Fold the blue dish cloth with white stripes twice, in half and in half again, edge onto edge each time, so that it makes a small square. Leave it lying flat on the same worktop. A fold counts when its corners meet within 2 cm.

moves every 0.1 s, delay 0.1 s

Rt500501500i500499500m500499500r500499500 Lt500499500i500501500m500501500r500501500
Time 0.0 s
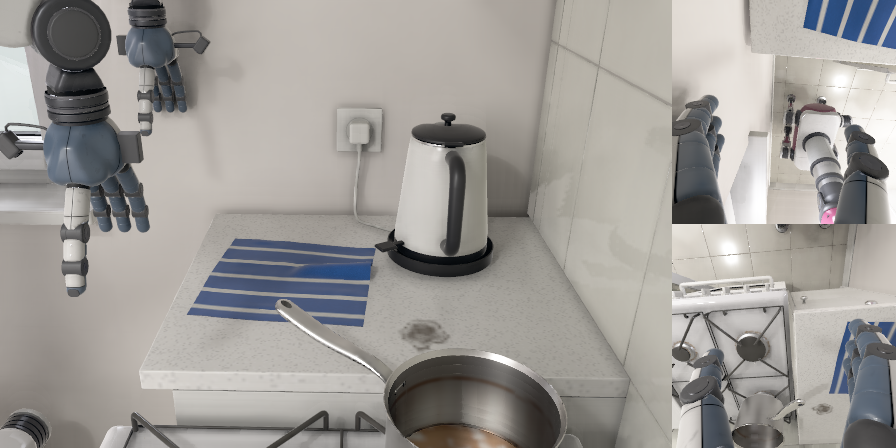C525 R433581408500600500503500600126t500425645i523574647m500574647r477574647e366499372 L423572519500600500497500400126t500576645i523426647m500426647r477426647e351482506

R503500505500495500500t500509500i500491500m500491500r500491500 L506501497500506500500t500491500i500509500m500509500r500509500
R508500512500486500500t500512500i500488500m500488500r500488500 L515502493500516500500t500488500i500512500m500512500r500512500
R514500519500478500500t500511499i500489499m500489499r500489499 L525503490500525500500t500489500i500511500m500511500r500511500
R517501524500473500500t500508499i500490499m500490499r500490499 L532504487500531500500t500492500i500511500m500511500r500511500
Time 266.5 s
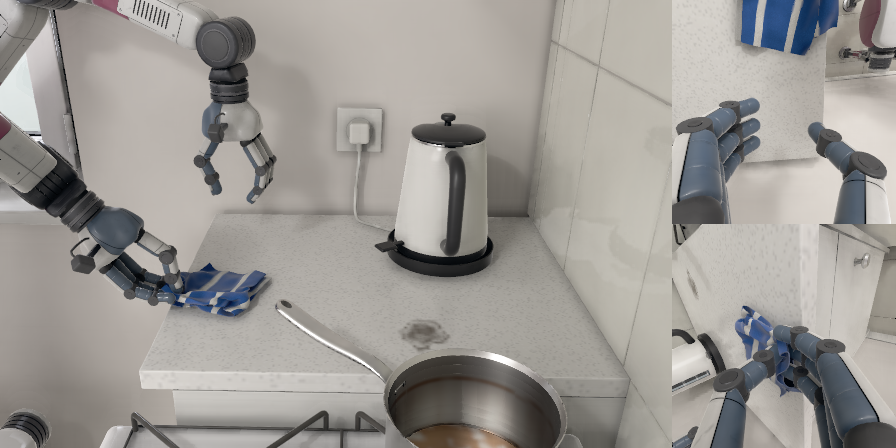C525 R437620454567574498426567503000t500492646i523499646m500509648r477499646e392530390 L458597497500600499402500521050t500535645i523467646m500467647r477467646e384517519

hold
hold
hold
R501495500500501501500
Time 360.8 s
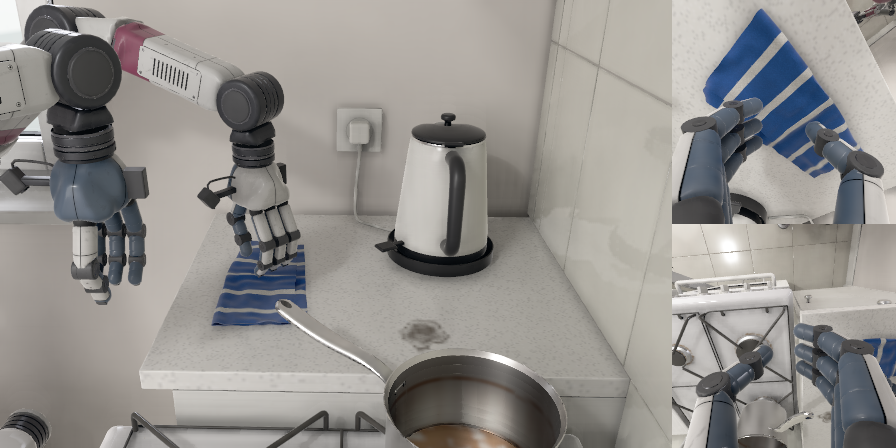C525 R434590405501600500503500600022t500479645i523519646m500519646r477519647e378537350 L470612464500600500432500573046t500532645i523469647m500469646r477469647e399538498

R500502500e500498501 Le501501498
R501502500e499494502 L500502500e501500497
Re497489503 L500501500e500499497
Re496486504 L499501500e500500497
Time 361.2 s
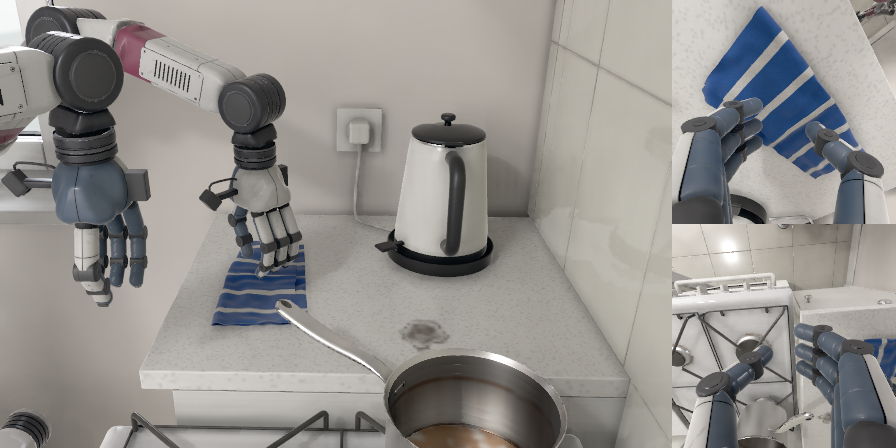C525 R435590405500600500503500600022t500479645i523519646m500519646r477519647e377536350 L470612464500600500432500573046t500532645i523469647m500469646r477469647e399538497

Re496486505 Le500501497
R501502500e496488504 L500502500e499501497
R501500500e496490503 L501501500e498500497
R499498500e496492502 L500498500e498499498
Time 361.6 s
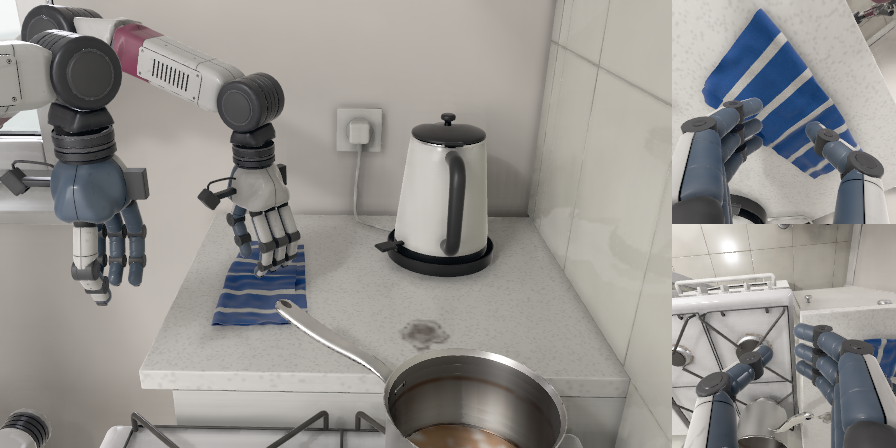C525 R434590405500600500504500600022t500479645i523519646m500519646r477519647e376531352 L470612464500600500432500573046t500532645i523469647m500469646r477469647e399538496

hold
hold
hold
hold
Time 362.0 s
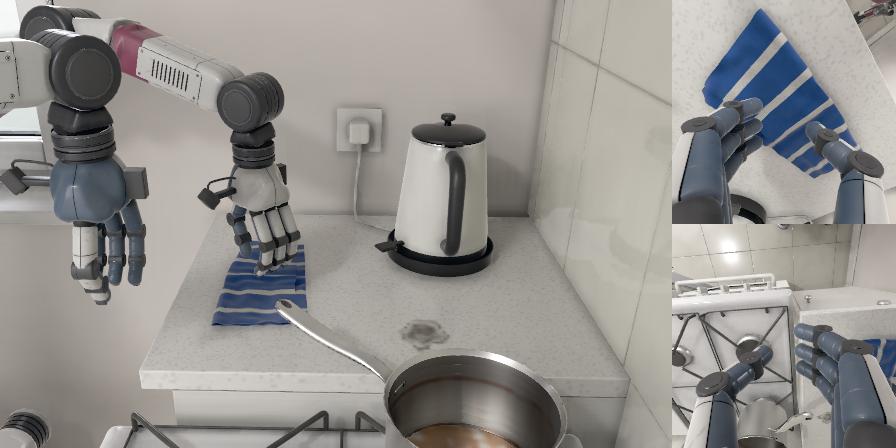C525 R434590406500600500503500600022t500479645i523519646m500519646r477519647e375529352 L470612464500600500432500573046t500532645i523469647m500469646r477469647e398538495

hold
L501500503500509500500
L502502507500518500500
L503502510499526500500
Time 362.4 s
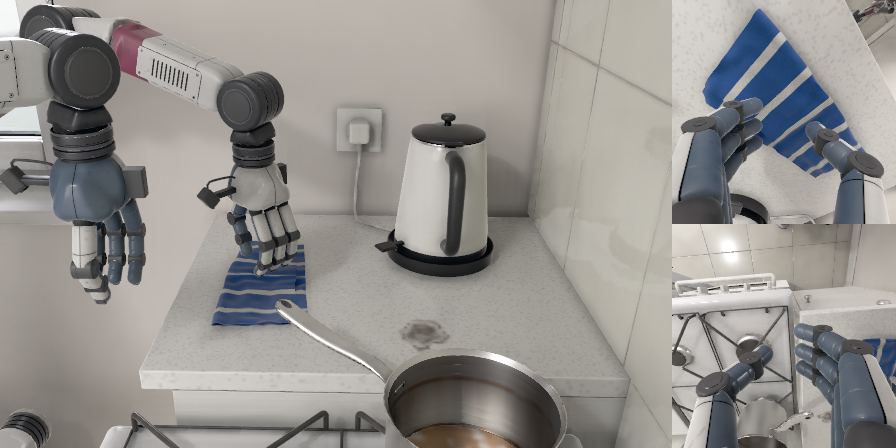C525 R434589405501600500503500600022t500479645i523519646m500519646r477519647e375529352 L470612464500600500433500574046t500532645i523469647m500469646r477469647e398538496

L503501511499531500500
L503502511499532500500
L503503511500530499500
L502503509500524499500
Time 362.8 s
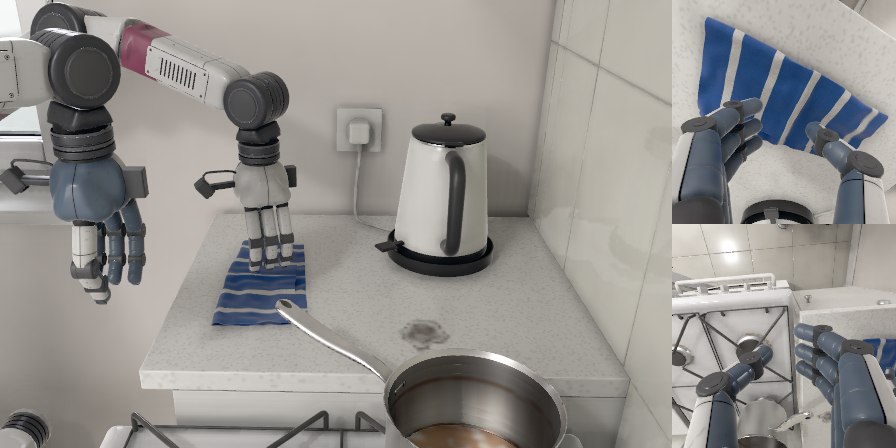C525 R434589405501600500503500600022t500479645i523519646m500519646r477519647e375529352 L471613468500600499467501594046t500532645i523469647m500469646r477469647e400539501

R500500500 L501501506500517500500
L501500502500508500500
hold
L500500500500500500500
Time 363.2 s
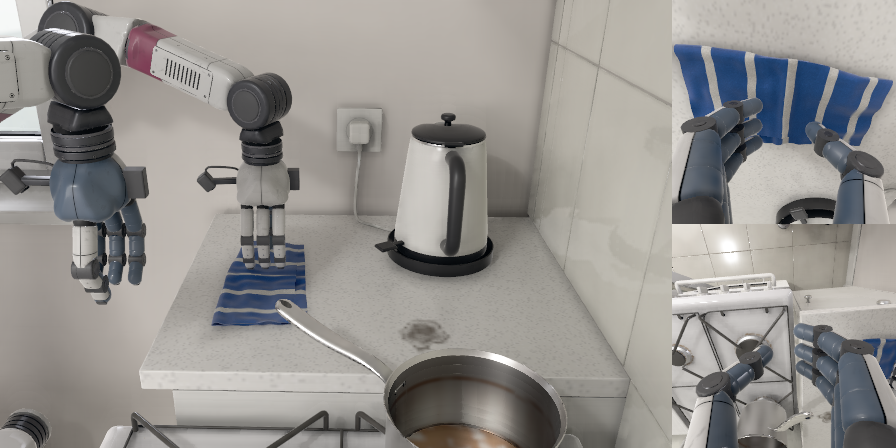C525 R434590406501600500503500600022t500479645i523519646m500519646r477519647e375529352 L472614471500600499498501600046t500532645i523469647m500469646r477469647e401539504

hold
L500500501
L501505502
L501510504
L501513504
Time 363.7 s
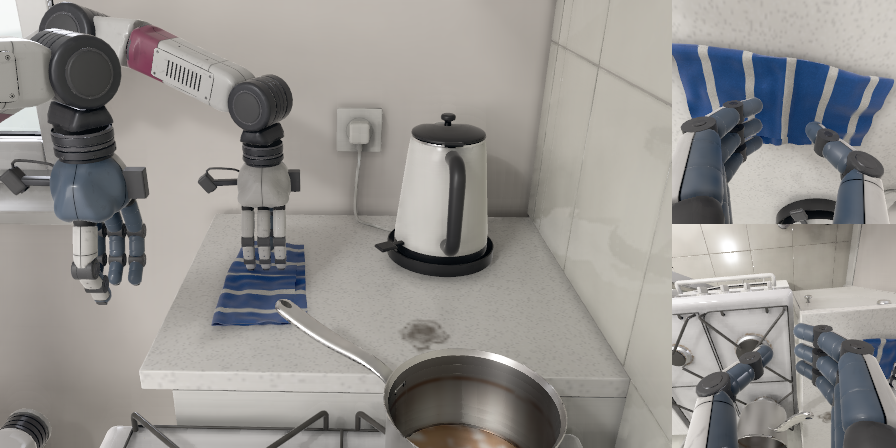C525 R434590405501600500503500600022t500479645i523519646m500519646r477519647e375529352 L472614472500600499498501600046t500532645i523469647m500469646r477469647e401539505

L501514503
L500514502
L500512501
L500507500
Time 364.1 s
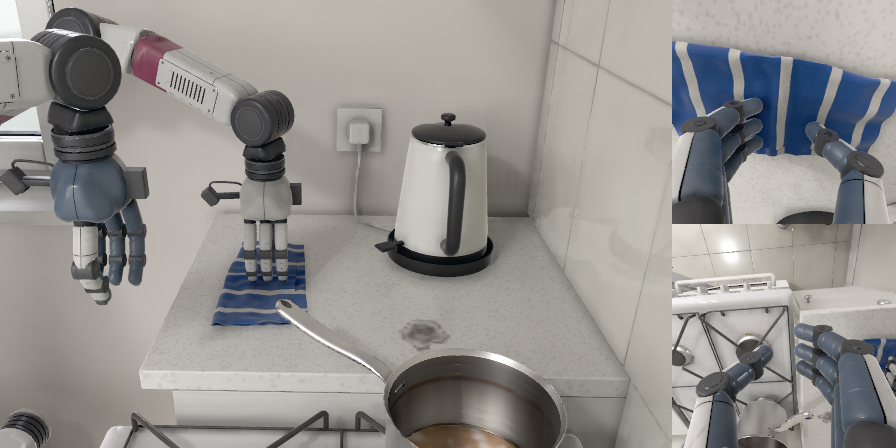C525 R434590405501600500503500600022t500479645i523519646m500519646r477519647e375529352 L472620473500600499498501600046t500532645i523469647m500469646r477469647e402541505

hold
hold
hold
L500502500
L500505500
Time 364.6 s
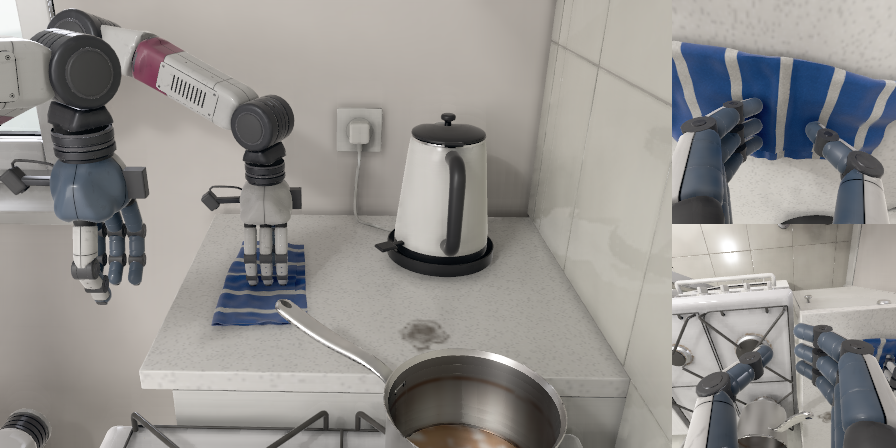C525 R434590405501600500503500600022t500479645i523519646m500519646r477519647e375529352 L472622473500600499498501600046t500532645i523469647m500469646r477469647e402542505

L500506500
L500505500
L500505499
hold
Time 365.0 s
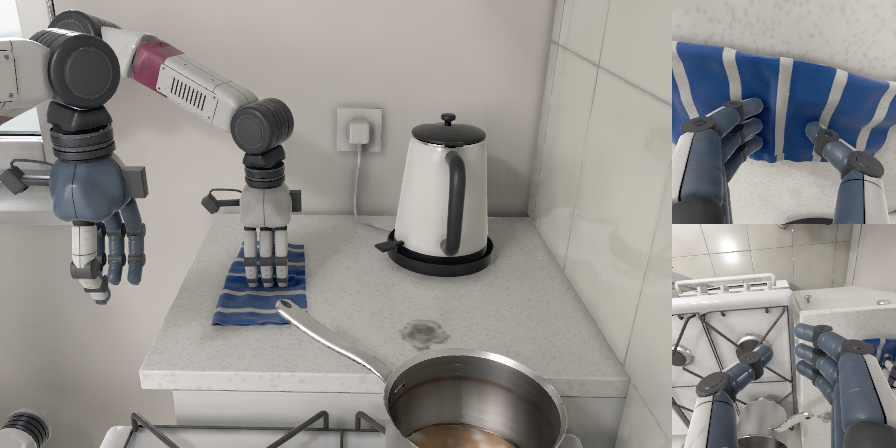C525 R434589405501600500503500600022t500479645i523519646m500519646r477519647e375529352 L472623473500600499498501600046t500532645i523470647m500469646r477469647e403542505

Li500499500
L500504500r500499500
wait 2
L500503500t500495500i500505500m500505500r500505500
hold
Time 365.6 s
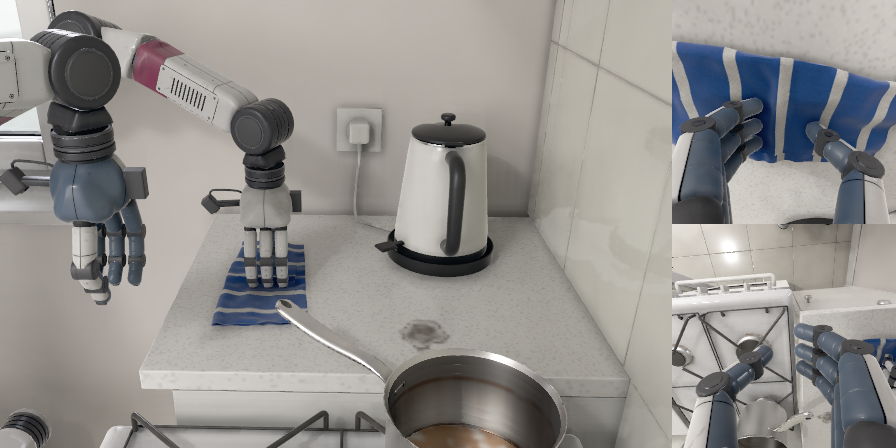C525 R434590405501600500503500600022t500479645i523519646m500519646r477519647e375529352 L472623473500600499498501600046t500533645i523470647m500469646r477469647e403543505

Li500505500r500505500
Lt500496500i500505500m500505500r500505500
L500502500t500496500i500505500r500505500
Lt500496500i500505500m500504500r500505500
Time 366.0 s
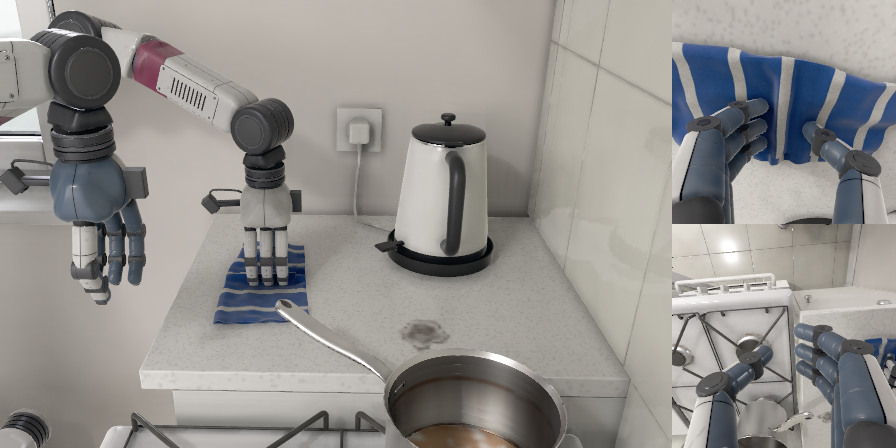C525 R434590405501600500503500600022t500479645i523519646m500519646r477519647e375529352 L472623473500600499498501600036t500529645i523476646m500475646r477476646e403542505

Lt500496500i500505500m500504500r500505500
L500503499t500496500i500505500m500504500r500505500
Lt500496500i500505500m500504500r500505500
L500503500t500496500i500505500m500504500r500505500
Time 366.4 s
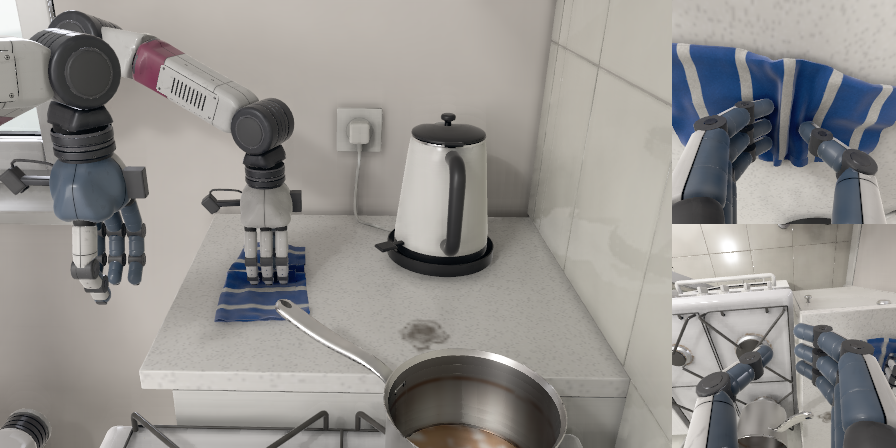C525 R434589405501600500503500600022t500479645i523519646m500519646r477519647e375529352 L472623473500600499498501600028t500525645i523481646m500480646r477481646e403542505

Lt500496500i500505500m500504500r500505500
Lt500496500i500505500m500504500r500505500
Lt500496500i500505500m500504500r500505500
Li500505500m500504500r500505500
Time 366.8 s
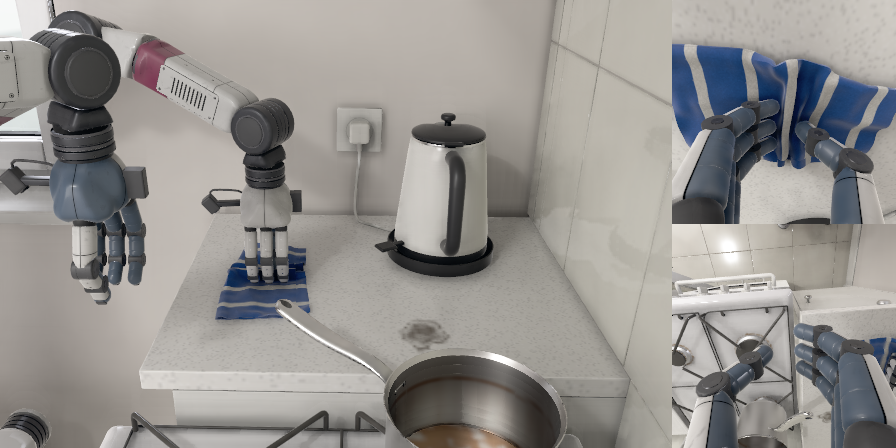C525 R434590405501600500503500600022t500479645i523519646m500519646r477519647e375529352 L472623473500600499498501600020t500521644i523486646m500484646r477486646e403542505

Lt500496500i500505500m500504500r500505500
Li500505500m500504500r500505500
Lt500497500i500505500m500504500r500505500
Lt500497500i500504500m500504500r500505500
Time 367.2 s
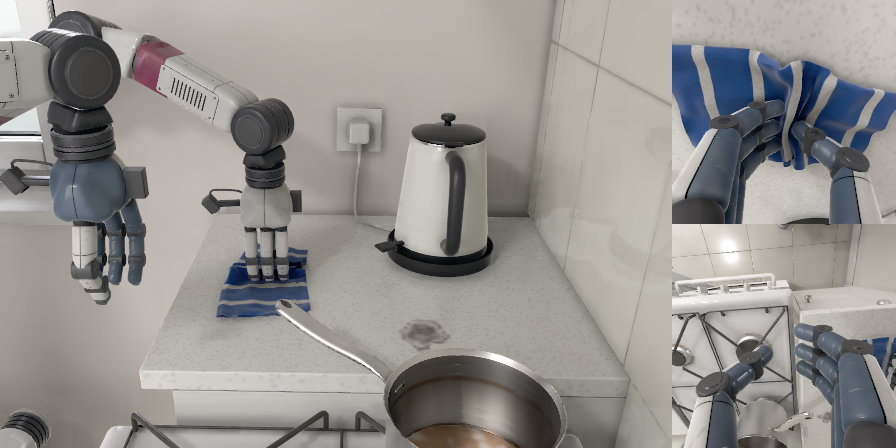C525 R434590405501600500503500600022t500479645i523519646m500519646r477519647e375529352 L472623473500600499498501600011t500517644i523492646m500489646r477493646e403542505

L500504500t500497500i500504500m500504500r500505500
Lt500497500i500504500m500504500r500505500
L500503500t500497500i500504500m500504500
Lt500496500i500504500m500504500
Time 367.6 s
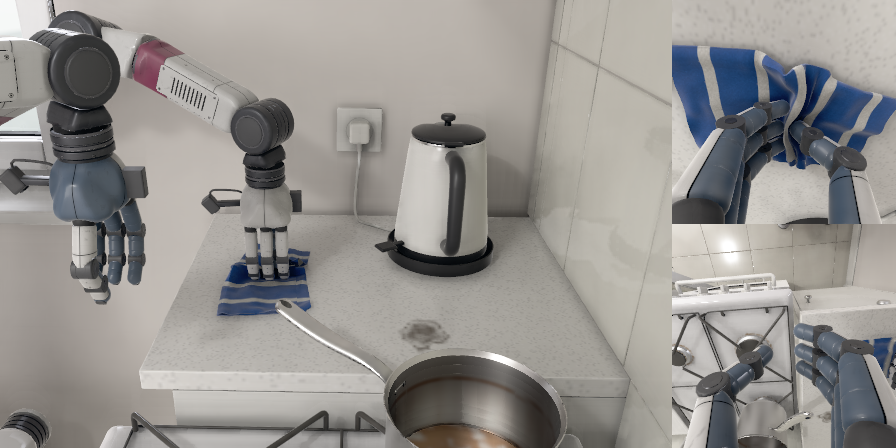C525 R434589405501600500503500600022t500479645i523519646m500519646r477519647e375529352 L472623473500600499498501600005t500515644i523496646m500493646r477498646e403543505

Lm500505500
Lt500501500i500502500m500505500
Lt500499500m500501500
Lt500495498i500503499m500503498r500503499
Lt500492497i500503498m500503498r500504498
hold
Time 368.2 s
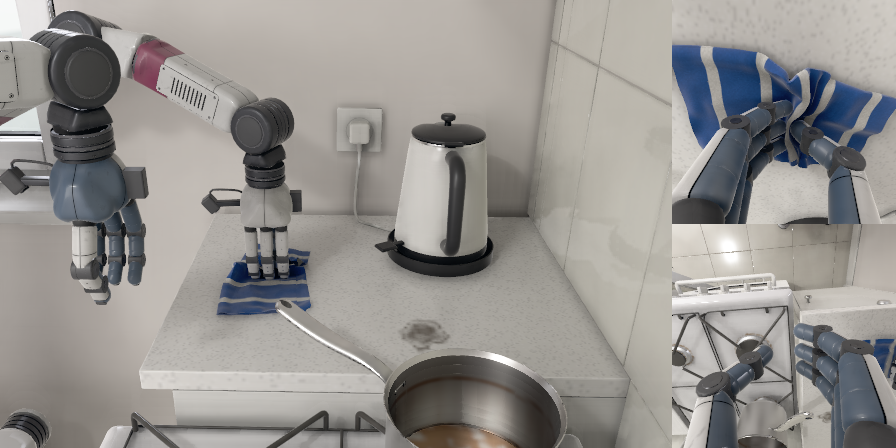C525 R434590405501600500503500600022t500479645i523519646m500519646r477519647e375529352 L472623473500600499498501600003t500516645i523500647m500495647r477499647e403543505

hold
hold
hold
L500496500
L500491500500501500500
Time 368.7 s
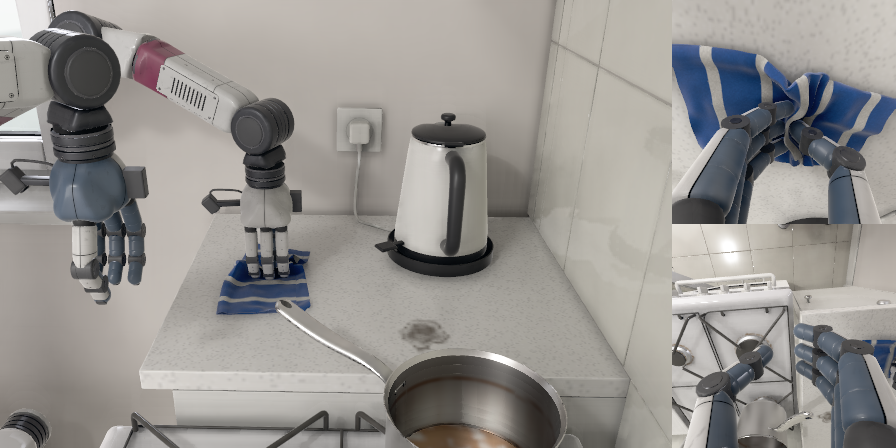C525 R434589405501600500503500600022t500479645i523519646m500519646r477519647e375529352 L472623473500600499498501600003t500515645i523501646m500495647r477501646e403543505

L500486500501501500500
L500482501
L500479502502500500500
L500478503r500501500
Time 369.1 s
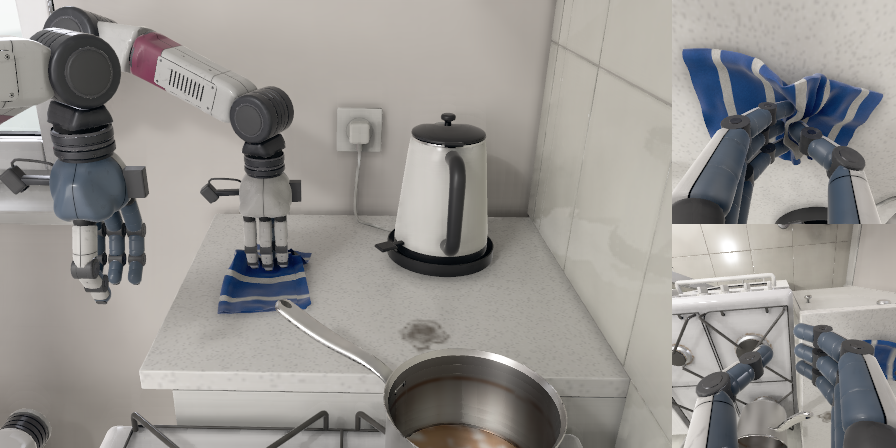C525 R434589405501600500503500600022t500479645i523519646m500519646r477519647e375529352 L472618473500600500499500600002t500514644i523501645m500494647r477502645e402541505

L500481503
L500486503501500501500
L500494502
hold
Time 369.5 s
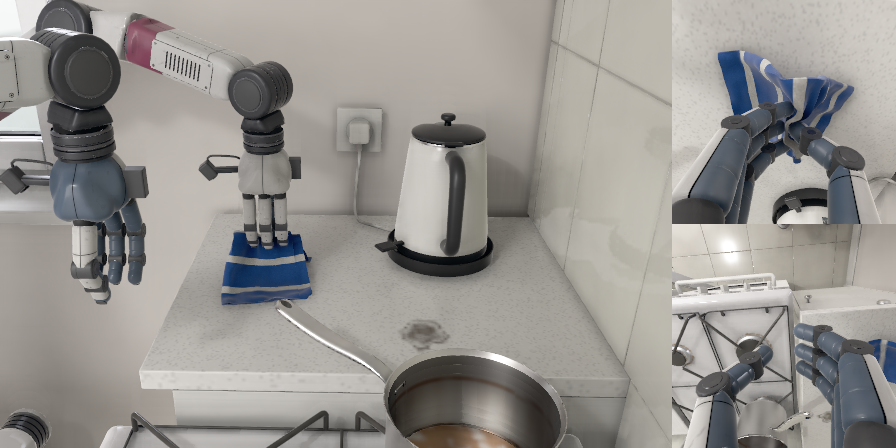C525 R434589405501600500503500600022t500479645i523519646m500519646r477519647e375528352 L472609475500600502499498600002t500514644i523501645m500494647r477502645e400538504

hold
L500500500
L500498500
L500491503501500500500
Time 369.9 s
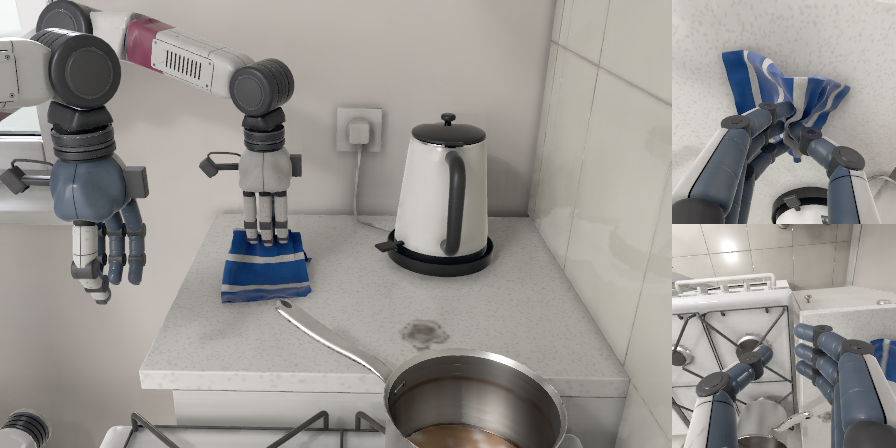C525 R434589405501600500503500600022t500479645i523519646m500519646r477519647e375529352 L472609475500600502499498600002t500514644i523501645m500494647r477502645e400538504

L500481508502500499500
L500476512503499499500
L499477515503499500500
L500482517503500500500
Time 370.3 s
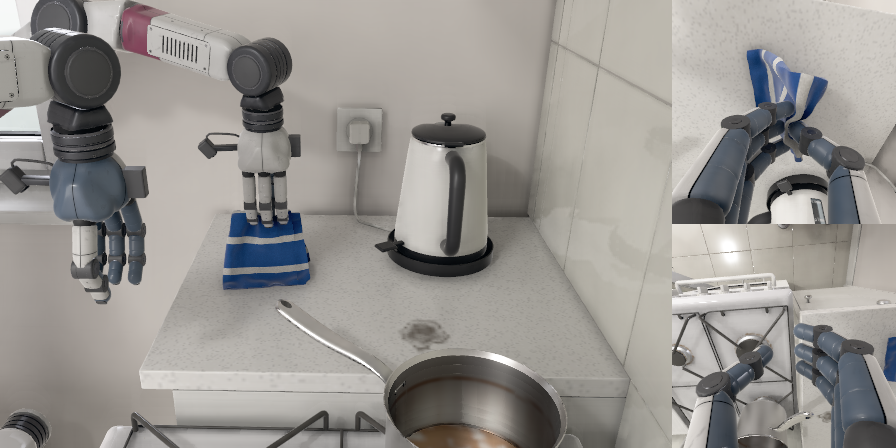C525 R434589405501600500503500600022t500479645i523519646m500519646r477519647e375528352 L472601478501600505498495600002t500514644i523501645m500494647r477502645e399536505

L500485520504500500500
L499488522505500500500
L499490522505500501500
L500493520503500501500
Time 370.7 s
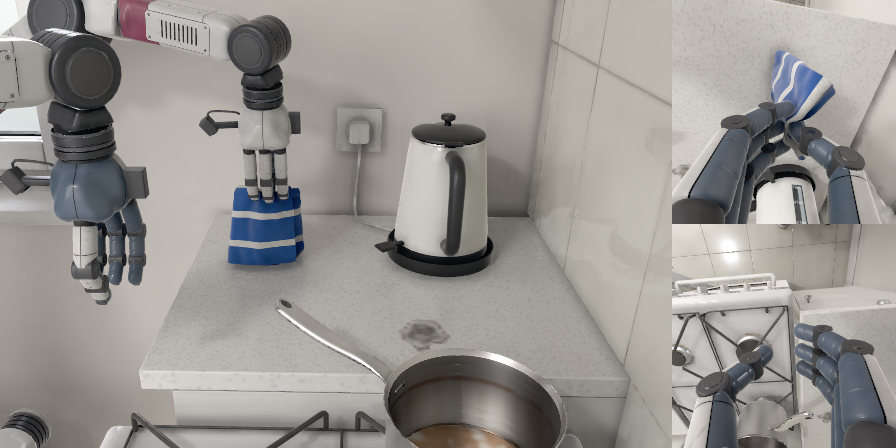C525 R434589405501600500503500600022t500479645i523519646m500519646r477519647e375529352 L472595487501599511498489599002t500514644i523501645m500494647r477502645e397532507

L500495516503500500500
L499497509
hold
L500501500
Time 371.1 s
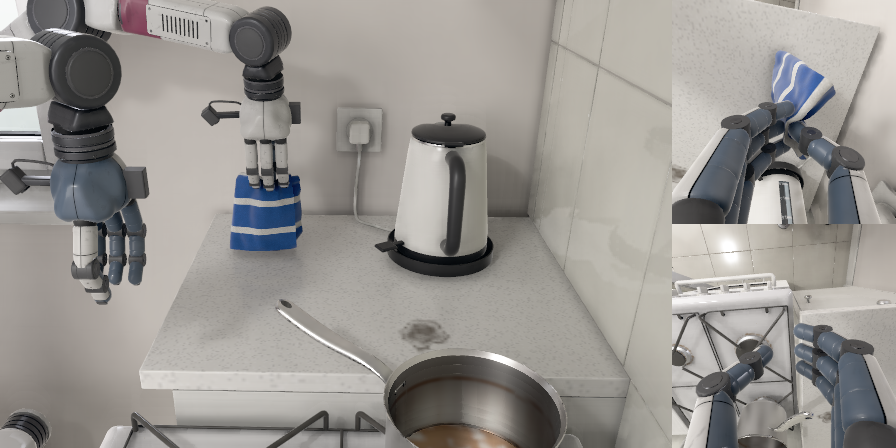C525 R434589405501600500503500600022t500479645i523519646m500519646r477519647e375529352 L472593493500599514499486599002t500514644i523501645m500494647r477503645e396531509

hold
hold
hold
hold
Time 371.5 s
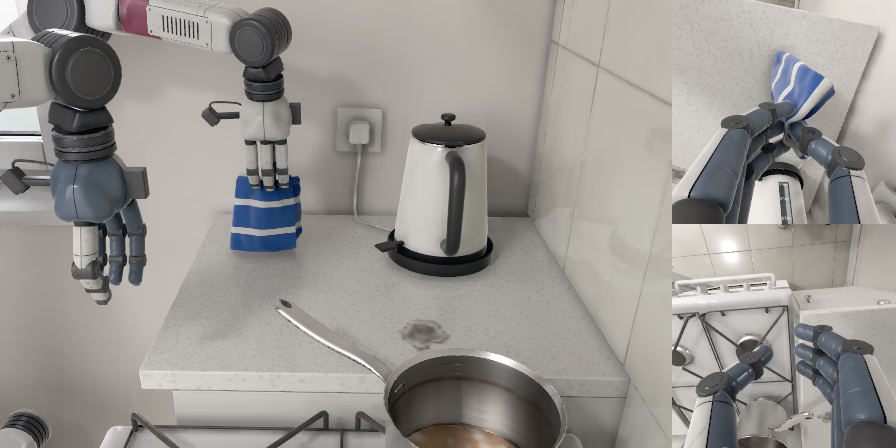C525 R434590405501600500503500600022t500479645i523519646m500519646r477519647e375529352 L472593493500599514498486599002t500514644i523501645m500494647r477503645e396531509

hold
hold
L500500500
hold
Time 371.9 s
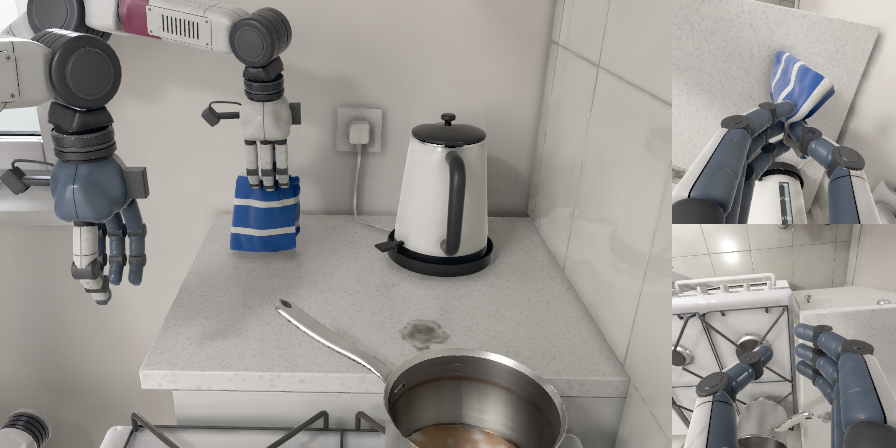C525 R434590405501600500503500600022t500479645i523519646m500519646r477519647e375529352 L472593493500599514498486599002t500514644i523501645m500494647r477503645e396531509

hold
hold
hold
hold
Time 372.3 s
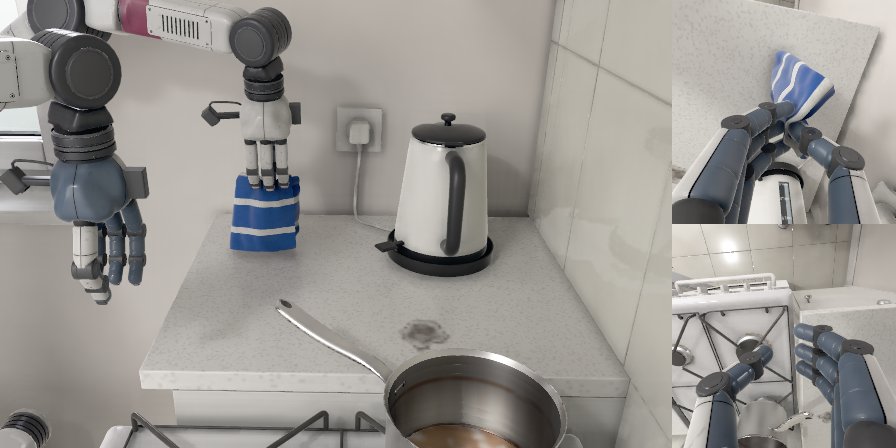C525 R434590405501600500503500600022t500479645i523519646m500519646r477519647e375529352 L472593493500599514498486599002t500514644i523501645m500494647r477503645e396531509

hold
hold
hold
hold
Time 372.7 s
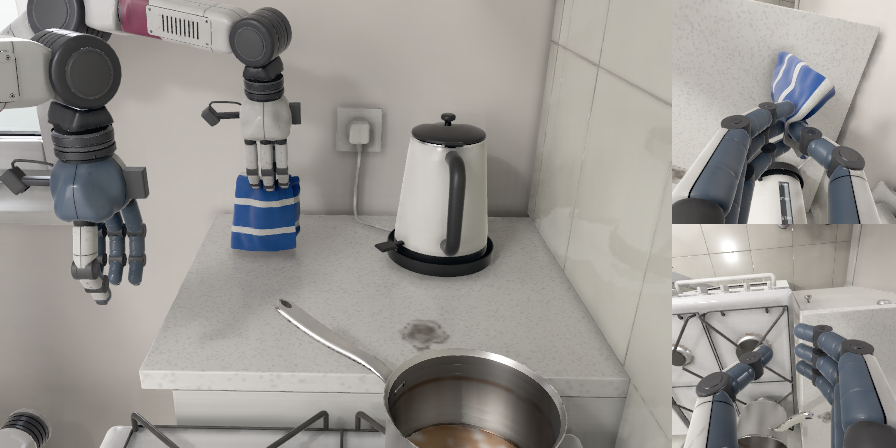C525 R434590405501600500503500600022t500479645i523519646m500519646r477519647e375529352 L472593493500599514498486599002t500514644i523501645m500494647r477503645e396531509

hold
hold
hold
hold
hold
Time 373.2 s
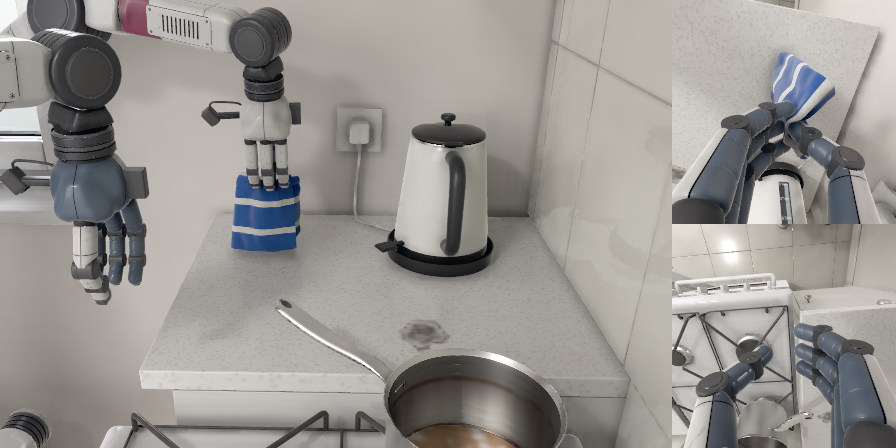C525 R434590405501600500503500600022t500479645i523519646m500519646r477519647e375529352 L472593493500599514498486599002t500514644i523501645m500494647r477503645e396531509

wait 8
L500500500500503501500
L500500499500507501500
L500500499500510501500
L500499499500511501500
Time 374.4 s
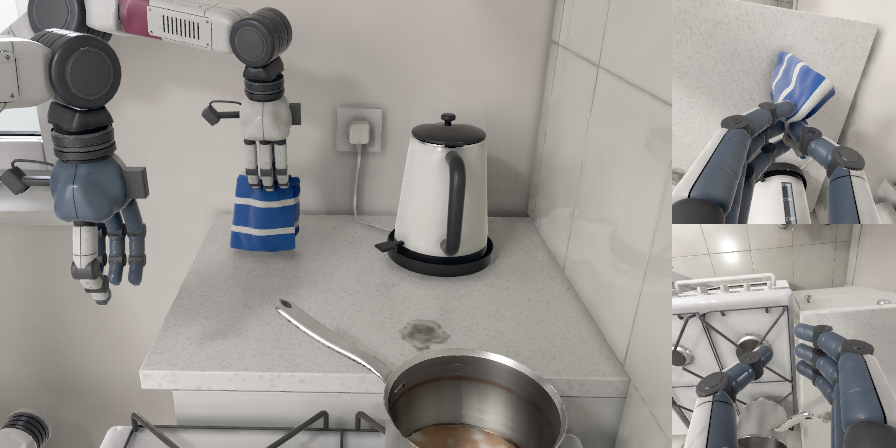C525 R434590405501600500503500600022t500479645i523519646m500519646r477519647e375529352 L472593493500599514503486599002t500514644i523501645m500494647r477503645e396531509

L500499498500513502500
L500500498500515503500
L500500498500516503500
L500499498500517502500
